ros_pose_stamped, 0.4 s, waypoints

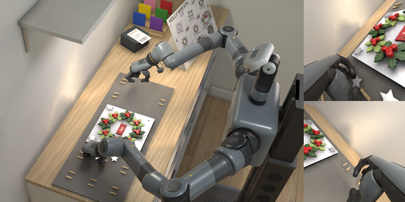R 574 -213 99, 0 0 -100, 98 20 0, 16, tips 17 24 108, 26 68 109, 6 44 74, -13 40 66. L 633 211 13, 0 0 -100, -91 41 0, 16, tips 17 -24 108, 26 -69 109, 6 -44 75, -13 -40 67. Base. Camera 241 1154 1486, 12 -67 -73, -96 -26 7
right_pose: {position: {x: 0.5742, y: -0.2125, z: 0.0990}, orientation: {x: 0.634, y: 0.773, z: -0.001, w: 0.001}}
right_gripper: {position: 0.0162}
right_thumb: {thumb_x: 0.0174, thumb_y: 0.0236, thumb_z: 0.1078}
right_index: {index_x: 0.0259, index_y: 0.0683, index_z: 0.1089}
right_middle: {middle_x: 0.0056, middle_y: 0.0442, middle_z: 0.0744}
right_ring: {ring_x: -0.0131, ring_y: 0.0401, ring_z: 0.0665}
left_pose: {position: {x: 0.6334, y: 0.2110, z: 0.0131}, orientation: {x: -0.544, y: 0.839, z: -0.001, w: 0.000}}
left_gripper: {position: 0.0157}
left_thumb: {thumb_x: 0.0173, thumb_y: -0.0241, thumb_z: 0.1077}
left_index: {index_x: 0.0260, index_y: -0.0689, index_z: 0.1086}
left_middle: {middle_x: 0.0056, middle_y: -0.0436, middle_z: 0.0750}
left_ring: {ring_x: -0.0131, ring_y: -0.0401, ring_z: 0.0666}
base: {forward: 0.0000, left: 0.0000, turn_left: 0.000}

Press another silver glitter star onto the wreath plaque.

right_pose: {position: {x: 0.5742, y: -0.2132, z: 0.0996}, orientation: {x: 0.634, y: 0.773, z: -0.001, w: 0.001}}
right_gripper: {position: 0.0165}
right_thumb: {thumb_x: 0.0174, thumb_y: 0.0231, thumb_z: 0.1073}
right_index: {index_x: 0.0262, index_y: 0.0684, index_z: 0.1089}
right_middle: {middle_x: 0.0056, middle_y: 0.0442, middle_z: 0.0741}
right_ring: {ring_x: -0.0132, ring_y: 0.0404, ring_z: 0.0662}
left_pose: {position: {x: 0.6334, y: 0.2110, z: 0.0111}, orientation: {x: -0.541, y: 0.841, z: -0.001, w: 0.002}}
left_gripper: {position: 0.0116}
left_thumb: {thumb_x: 0.0173, thumb_y: -0.0291, thumb_z: 0.1077}
left_index: {index_x: 0.0260, index_y: -0.0639, index_z: 0.1086}
left_middle: {middle_x: 0.0056, middle_y: -0.0442, middle_z: 0.0733}
left_ring: {ring_x: -0.0132, ring_y: -0.0400, ring_z: 0.0663}
base: {forward: 0.0000, left: 0.0000, turn_left: -0.001}
